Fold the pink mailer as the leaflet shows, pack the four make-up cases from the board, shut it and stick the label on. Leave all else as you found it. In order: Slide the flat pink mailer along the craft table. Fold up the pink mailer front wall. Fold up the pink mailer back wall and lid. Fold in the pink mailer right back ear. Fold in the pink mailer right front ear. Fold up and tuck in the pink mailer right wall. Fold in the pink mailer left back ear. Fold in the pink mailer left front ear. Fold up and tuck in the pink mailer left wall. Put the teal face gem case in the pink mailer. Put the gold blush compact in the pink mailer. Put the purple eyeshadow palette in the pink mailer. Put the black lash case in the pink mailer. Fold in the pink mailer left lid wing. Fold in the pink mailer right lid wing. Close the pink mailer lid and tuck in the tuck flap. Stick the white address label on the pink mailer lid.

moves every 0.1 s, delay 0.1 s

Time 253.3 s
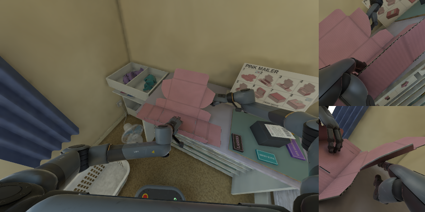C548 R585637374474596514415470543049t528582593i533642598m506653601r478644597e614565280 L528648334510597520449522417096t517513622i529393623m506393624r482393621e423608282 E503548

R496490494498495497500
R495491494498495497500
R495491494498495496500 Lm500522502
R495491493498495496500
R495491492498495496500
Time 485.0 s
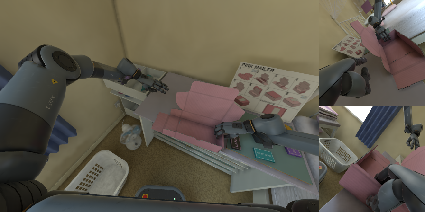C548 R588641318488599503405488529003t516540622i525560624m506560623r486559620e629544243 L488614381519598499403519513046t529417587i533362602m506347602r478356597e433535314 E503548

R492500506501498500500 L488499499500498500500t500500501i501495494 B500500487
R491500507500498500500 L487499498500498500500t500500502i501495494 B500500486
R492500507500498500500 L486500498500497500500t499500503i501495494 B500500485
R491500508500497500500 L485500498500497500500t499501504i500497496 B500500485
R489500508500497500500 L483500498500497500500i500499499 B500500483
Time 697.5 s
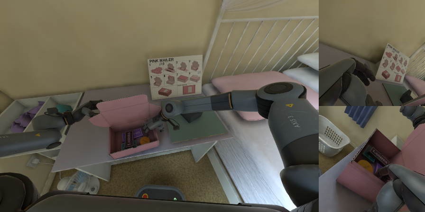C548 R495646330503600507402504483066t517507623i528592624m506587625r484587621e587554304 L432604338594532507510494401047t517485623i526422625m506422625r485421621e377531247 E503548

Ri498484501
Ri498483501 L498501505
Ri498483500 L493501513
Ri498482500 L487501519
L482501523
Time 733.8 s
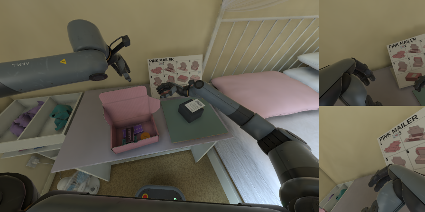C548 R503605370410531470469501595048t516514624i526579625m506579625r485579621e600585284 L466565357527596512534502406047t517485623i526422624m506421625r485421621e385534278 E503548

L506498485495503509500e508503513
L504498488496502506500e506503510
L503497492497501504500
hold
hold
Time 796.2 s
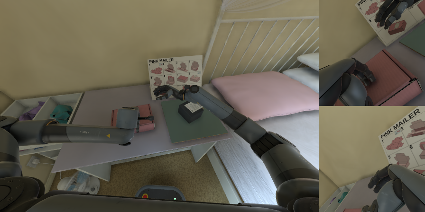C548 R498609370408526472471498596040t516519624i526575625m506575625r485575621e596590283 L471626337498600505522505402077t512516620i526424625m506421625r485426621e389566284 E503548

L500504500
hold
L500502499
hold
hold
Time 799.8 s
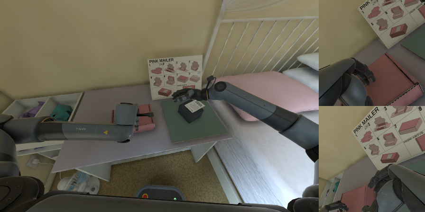C548 R526603356408524469481542589040t516519624i526575625m506575625r485575621e617571271 L471620337498600505521505402077t512516620i526424625m506421625r485426621e388564284 E503548

R505498498498500499500 L500499500
hold
hold
hold
hold
R512498495495501499500 L496494505500503500500
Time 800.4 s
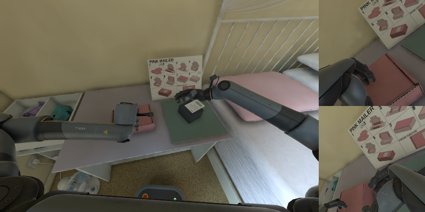C548 R529603355408524468482545587040t516519624i526575625m506575625r485575621e619569269 L471620337498600505522505402077t512516620i526424625m506421625r485426621e388563285 E503548

R523495489490502498500 L491488510500506500500
R528493486488502497500 L488485512501506500500
R528494486487502496500 L488486511501506500500
R528495488487502497500 L488490510501507500500
R528496488487502497500 L486494508501508500500
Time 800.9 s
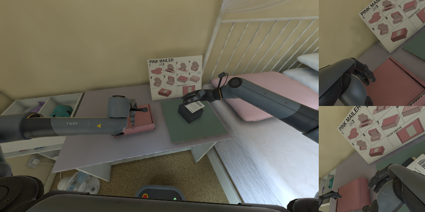C548 R540600350408522468487560579040t516519624i526575625m506575625r485575621e623562264 L466614341499600505513506401077t512516620i526424625m506421625r485426621e384557281 E503548

R528498488487501497500 L485496507500509500500
R527499487488501497500 L486496506501509500500
R527501488488502497500 L486496506501508500500
R528501488488502497500 L485497506501508500500
R528501488488501496500 L485497507501508499500
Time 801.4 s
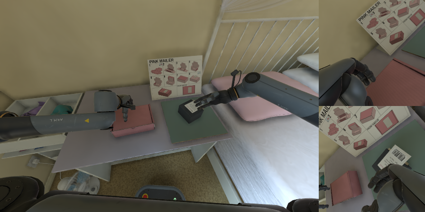C548 R555599343408519467493577563040t516519624i526575625m506575625r485575621e626555258 L459612345499600507497507400077t512516620i526424625m506421625r485426621e380549272 E503548

R528502488488501496500 L486497507500509499500
R528502488487502497500 L486497507500509500500
R528502487487502497500 L486496507501508500500
R528502487488502497500 L485496507501508500500
R528502487488501497500 L485497507501508500500
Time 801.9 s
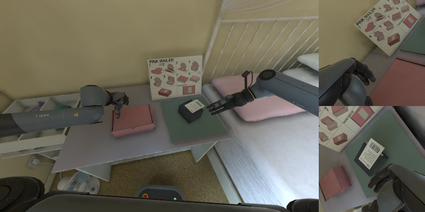C548 R570600336407517466500590543040t516519624i526575625m506575625r485575621e627550254 L451610349501600508481508402077t512516620i526424625m506421625r485426621e378542265 E503548

R528502487487501497500 L485497507501508500500
R528502487488502497500 L485497506501509500500
R527502488488502496500 L485496506500509500500
R527502488488501496500 L486496506500508500500
R527501488488501497500 L486496507501508500500
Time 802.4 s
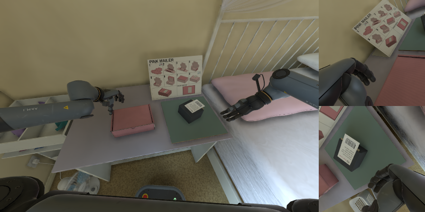C548 R585601329407514466507597521040t516519624i526575625m506575625r485575621e627548252 L443608353502600509465509407077t512516620i526424625m506421625r485426621e377537260 E503548

R526501488488502497500 L487497507501508500500
R516501493492501498500 L491498504
R505500497 L497499501
L500499500500500500500
hold
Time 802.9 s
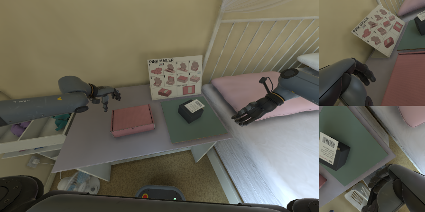C548 R595601325407513466512599505040t516519624i526575625m506575625r485575621e627548252 L438607355503599509456510411077t512516620i526424625m506421625r485426621e377535258 E503548

L500500500
hold
B504500502
B515500507
B530500515
B543501523
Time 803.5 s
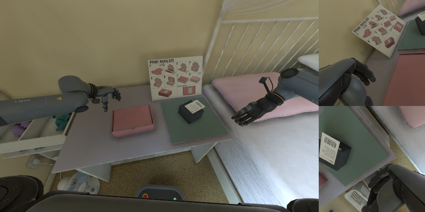C548 R595600325407513466511599506040t516519624i526575625m506575625r485575621e627548254 L438606356503599510456510411077t512516620i526424625m506421625r485426621e377535260 E503548

R499503506 L499504505 B553501528
B557502529
B556501527
B549501524
B538501518
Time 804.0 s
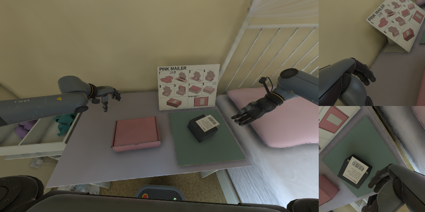C548 R595601325407513466511599505040t516519624i526575625m506575625r485575621e627548252 L438607355503600509456510411077t512516620i526424625m506421625r485426621e377535258 E503548

L501498498 B524501512
hold
R501498496
hold
hold
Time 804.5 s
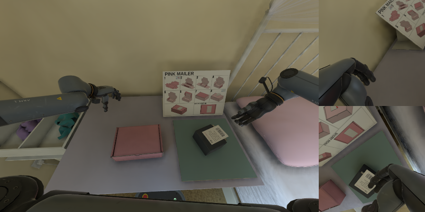C548 R595601325407513466512599505040t516519624i526575625m506575625r485575621e628548252 L438607355503600509456510411077t512516620i526424625m506421625r485426621e377535258 E503548

hold
hold
hold
hold
R500499499
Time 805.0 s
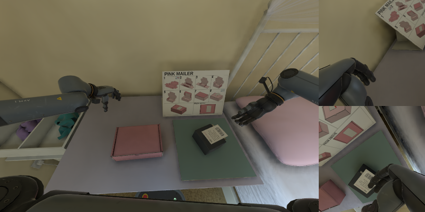C548 R595601325407513466512599505040t516519624i526575625m506575625r485575621e627548252 L438607355503600509456510411077t512516620i526424625m506421625r485426621e377535258 E503548

hold
R500503501
R500512501
R500520501
R501523501500499500500
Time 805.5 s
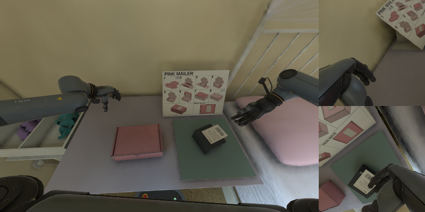C548 R595603325407513466512599505040t516519624i526575625m506575625r485575621e627549253 L438607355503599509456510411077t512516620i526424625m506421625r485426621e377535258 E503548

R501523502
R501523502
R500524501
R499523500
R499523499
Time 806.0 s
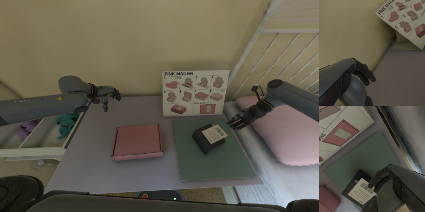C548 R595616326407512465511599505040t516519624i526575625m506575625r485575621e626556256 L438607355503599509456510411077t512516620i526424625m506421625r485426621e377535258 E503548

R498523499
R498523499
R494521497
R492517496
R494510497
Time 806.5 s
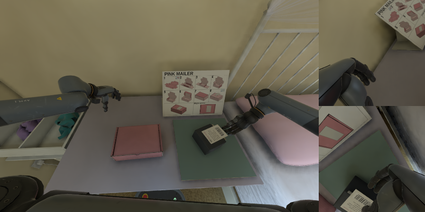C548 R594628325407512465511599505040t516519624i526575625m506575625r485575621e625562257 L438607355503600509456510411077t512516620i526424625m506421625r485426621e377535258 E503548

hold
hold
hold
Rt500504500i500496500m500496500r500496500
R498499499t500505500i500495500m500495500r500495500
R496500497500499500500t500505500m500495500r500495500
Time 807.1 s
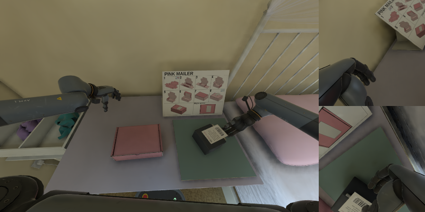C548 R592630324407513465511599505036t516520624i526573625m506573625r485573621e625563257 L438607355503599509456510411077t512516620i526424625m506421625r485426621e377535258 E503548

R495500497t500505500i500495500m500495500r500495500
R495500497t500504500i500496500m500496500r500495500
R495500498t500502500i500499500m500499500
R495500498t501507498i500497499m500498499
R495500498t500502500i500499500m500499500
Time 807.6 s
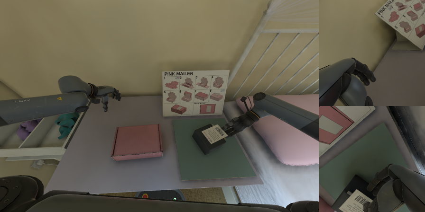C548 R590630323407513464511599506024t517526624i525567625m506567625r486566621e626562256 L438607355503599509456510411077t512516620i526424625m506421625r485426621e377535258 E503548

R495500497t500505499i500497500m500498500
R495500498t500497501i500502501m500500501
R496500498t500498500i500500501
hold
hold
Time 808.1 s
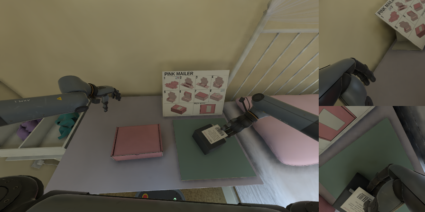C548 R587630322407513464511599506022t517528623i525567625m506566625r486566621e626562255 L438607355503599509456510411077t512516620i526424625m506421625r485426621e377535258 E503548

R499500500i500499499
R498501499
hold
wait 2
Rt501505501i500494499m500494498r500497500
Rt501507500
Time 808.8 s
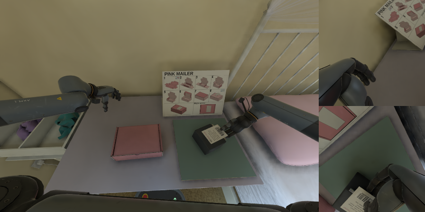C548 R587631322407513464511599506021t517528623i525565624m506566625r486566621e626561255 L438607355503599509456510411077t512516620i526424625m506421625r485426621e377535258 E503548

Rt501508499i499494498m500494498r500497500
Rt502511498i500494498m500494498
Rt502510498i500494498m500494497
Rt502510498i500494498m500495497
Rt502512496i500494497m500495497
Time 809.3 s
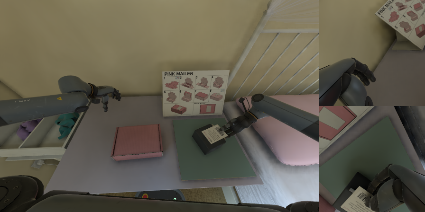C548 R587630322407513464511599506000t518538623i524555621m506555621r486562621e626561255 L438607355503599510456510411077t512516620i526424625m506421625r485426621e377535259 E503548

Rt502512496i500494498m500495497
Ri500495498m500495497
Ri500495497m500495497
Ri500495498m500495497
Ri500495498
Rm500495497
R501500500
R501499501
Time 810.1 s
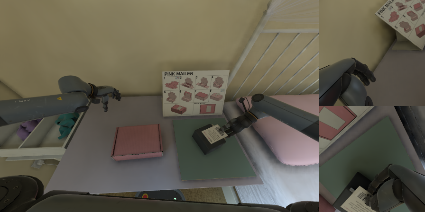C548 R587630322407512464511599506000t519539623i524552620m506552619r486562621e626561255 L438607355503599510456510411077t512516620i526424625m506421625r485426621e377535259 E503548

R502498501
R503498501
R504498501
R505499502
R506499503
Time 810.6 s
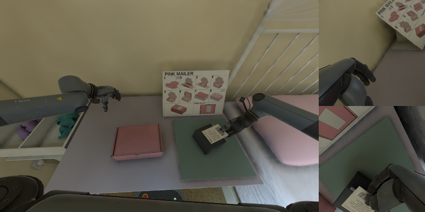C548 R587629322407512464511599506000t519539623i524552621m506552619r486562621e626561255 L438607355503599510456510411077t512516620i526424625m506421625r485426621e377535259 E503548

R505498502
R505497502
R505497502
R503498502
hold
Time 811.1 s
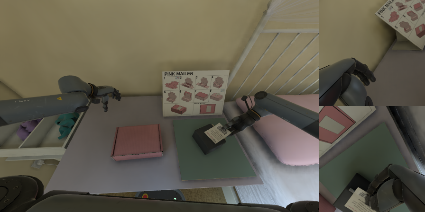C548 R590628323407513464511599506000t519539623i524552620m506551618r486562621e626561256 L438607355503599510456510411077t512516620i526424625m506421625r485426621e377535258 E503548

hold
hold
R499495499
R500490499
R500485500
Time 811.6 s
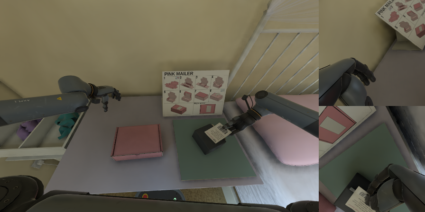C548 R590627323407513464511599506000t519539623i524552621m506551618r486562621e626561256 L438607355503600509456510411077t512516620i526424625m506421625r485426621e377535258 E503548

R499483500
R499480499
R499478499
R497477499
R496476499e502484496
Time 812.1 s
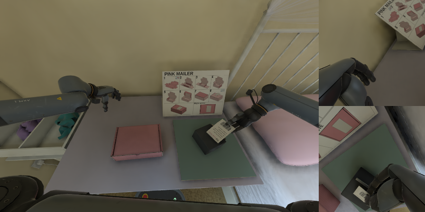C548 R590617323407513464512599506000t519539623i524552621m506551618r486562621e627556253 L438607355503600509456510411077t512516620i526424625m506421625r485426621e377535258 E503548

R495476498
R495478497
R496486498
hold
R500500500
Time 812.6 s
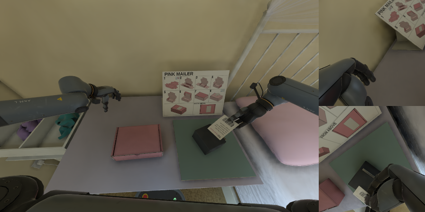C548 R587607322407513464512599506000t519539623i524552621m506551618r486562621e628549251 L438607355503599509456510411077t512516620i526424625m506421625r485426621e377535259 E503548

hold
R498500500
R486500501500501500500
R473499502501502500500
R468499501500502500500
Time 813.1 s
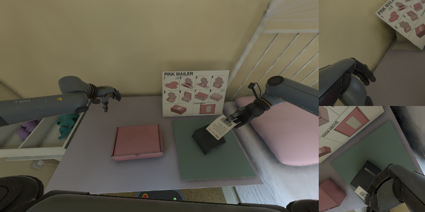C548 R583607322407513465511599506000t519539623i524552621m506551618r486562621e628549251 L438607355503599509456510411077t512516620i526424625m506421625r485426621e377535259 E503548

R467499501500502500500
R467498502500502500500
R467498502500502500500
R467498501500502500500
R467498501500503500500
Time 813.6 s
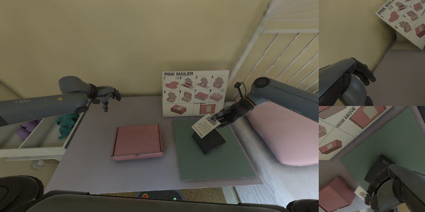C548 R565606323406513468512599505000t519539623i524552621m506551618r486562621e627550252 L438607355503600509456510411077t512516620i526424625m506421625r485426621e377535259 E503548

R468498502500503500500
R468499502500502500500
R467499502500502500500
R467499502500502500500
R467499502500502500500
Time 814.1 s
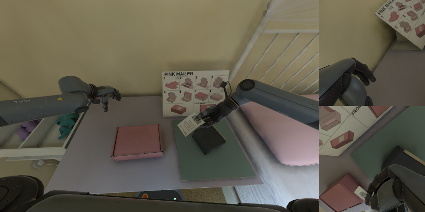C548 R547605325405513472512599505000t519539623i524552621m506551618r486562621e627553255 L438607355503600509456510411077t512516620i526424625m506421625r485426621e377535259 E503548

R467498502500503500500e496504512
R468498502
R468498502500502500500
R467498502500503500500
R467498501
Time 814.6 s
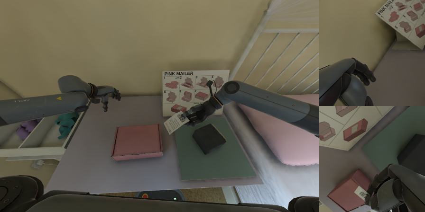C548 R530604326404513476512599504000t519539623i524552621m506551618r486562621e624556262 L438607355503599509456510411077t512516620i526424625m506421625r485426621e377535258 E503548

R467498501501502500500
R467499501501503500500
R467499501500503500500
R470499501500502500500
R482499501
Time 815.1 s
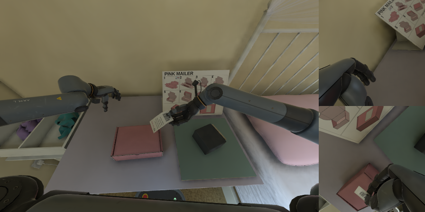C548 R511603327403513480512599504000t519539623i524552621m506550618r486562621e620561271 L438607355503599509456510411077t512516620i526424625m506421625r485426621e377535258 E503548

R494500500
hold
hold
hold
hold
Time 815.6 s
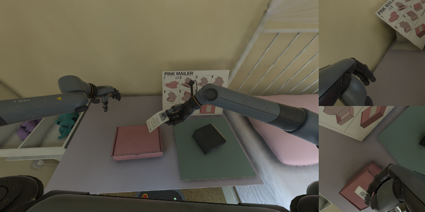C548 R508603327403513481512599504000t519539623i524552621m506550618r486562621e618562274 L438607355503599509456510411077t512516620i526424625m506421625r485426621e377535258 E503548

Re500496500 Le500498501
L500500500
Re500495500 Le500496502
Re499495500 Le500495503
Re499493500 L500500500e499494503
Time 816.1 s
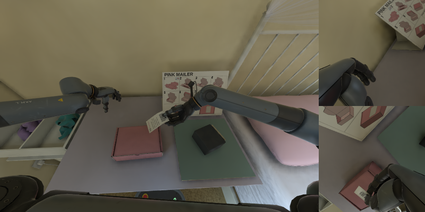C548 R508605328403513481512599504000t519539623i524552621m506550618r486562621e618563274 L438609355503599510456510411077t512516620i526424625m506421625r485426621e377536259 E503548

R500501499e499493500 Le499494503
Re499492500 Le500493504
R500501500e498492500 Le500493504
Re498491500 Le500492504
Re498490500 Le500492505
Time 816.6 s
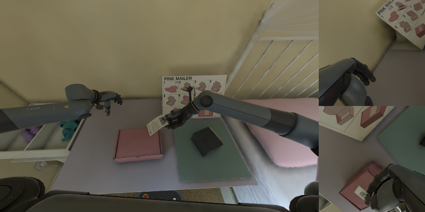C548 R508613327403513481512599504000t519539623i524552621m506550618r486562621e617566274 L438617355503599509456510411077t512516620i526424625m506421625r485426621e377540261 E503548

Re498489500 Le500492505
Re497489500 Le500493504
Re497489500 Le500493505
Re497489500 Le500493505
Re497489500 Le500494504
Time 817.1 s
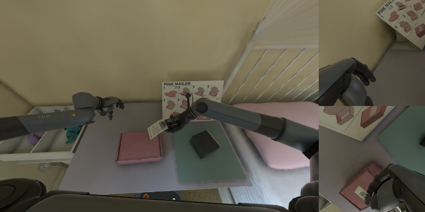C548 R508624327403513480512599504000t519539623i524552621m506550618r486562621e616571274 L438627355503600509456510411077t512516620i526424625m506421625r485426621e377546263 E503548

Re497489500 Le501494504
Re496489500 L500500500e501494503
Re496489500 Le501495503
Re496489500 Le501495503
Re496490500 Le501495502
